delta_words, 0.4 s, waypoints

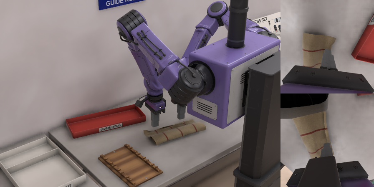R 166 967 1625, -1 100 0, -46 0 89, 0. L 46 966 1564, 0 100 1, -47 -1 88, 0. Base. Camera 1815, -1 46 89, 100 2 0

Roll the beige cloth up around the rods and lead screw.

R right 8 down 21 near 4 tipaway 0 L right 7 down 21 near 4 tipaway 0 B500500500
